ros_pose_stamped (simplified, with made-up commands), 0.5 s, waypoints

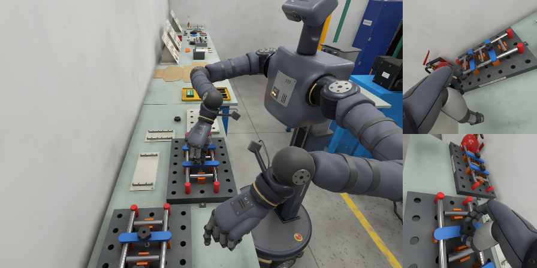R 505 118 958, 0 1 -100, 76 65 0, 27, tips 15 26 124, 24 68 125, 7 68 125, -10 42 56, -22 41 51. L 551 466 1032, 0 0 -100, -100 0 0, 54, tips 15 0 124, 15 -94 126, 6 -43 74, -10 -40 66, -22 -39 59. Base. Camera 698 717 1504, -25 -78 -57, -95 30 1
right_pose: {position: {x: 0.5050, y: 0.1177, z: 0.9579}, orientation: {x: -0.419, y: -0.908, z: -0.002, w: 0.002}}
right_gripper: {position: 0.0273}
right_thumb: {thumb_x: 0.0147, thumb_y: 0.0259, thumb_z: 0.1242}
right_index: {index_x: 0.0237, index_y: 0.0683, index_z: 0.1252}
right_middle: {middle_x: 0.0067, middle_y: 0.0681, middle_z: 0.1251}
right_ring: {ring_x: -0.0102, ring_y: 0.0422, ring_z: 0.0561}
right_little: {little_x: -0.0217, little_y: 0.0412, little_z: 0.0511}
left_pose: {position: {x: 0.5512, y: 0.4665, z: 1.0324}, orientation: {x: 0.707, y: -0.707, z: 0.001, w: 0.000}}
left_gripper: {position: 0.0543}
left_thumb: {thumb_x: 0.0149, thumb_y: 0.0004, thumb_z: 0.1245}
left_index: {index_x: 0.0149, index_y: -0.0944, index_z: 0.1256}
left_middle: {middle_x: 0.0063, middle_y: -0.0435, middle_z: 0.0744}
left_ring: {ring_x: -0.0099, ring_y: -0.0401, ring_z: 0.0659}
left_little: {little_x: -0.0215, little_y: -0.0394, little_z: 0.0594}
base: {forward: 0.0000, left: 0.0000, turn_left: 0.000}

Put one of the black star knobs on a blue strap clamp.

right_pose: {position: {x: 0.5050, y: 0.1177, z: 0.9579}, orientation: {x: -0.551, y: -0.835, z: -0.004, w: -0.002}}
right_gripper: {position: 0.0336}
right_thumb: {thumb_x: 0.0150, thumb_y: 0.0221, thumb_z: 0.1244}
right_index: {index_x: 0.0241, index_y: 0.0721, index_z: 0.1252}
right_middle: {middle_x: 0.0068, middle_y: 0.0719, middle_z: 0.1252}
right_ring: {ring_x: -0.0104, ring_y: 0.0425, ring_z: 0.0560}
right_little: {little_x: -0.0210, little_y: 0.0404, little_z: 0.0519}
left_pose: {position: {x: 0.5522, y: 0.4660, z: 1.0327}, orientation: {x: 0.702, y: -0.712, z: 0.004, w: 0.004}}
left_gripper: {position: 0.0542}
left_thumb: {thumb_x: 0.0149, thumb_y: 0.0003, thumb_z: 0.1245}
left_index: {index_x: 0.0149, index_y: -0.0946, index_z: 0.1256}
left_middle: {middle_x: 0.0064, middle_y: -0.0436, middle_z: 0.0738}
left_ring: {ring_x: -0.0100, ring_y: -0.0401, ring_z: 0.0659}
left_little: {little_x: -0.0212, little_y: -0.0393, little_z: 0.0588}
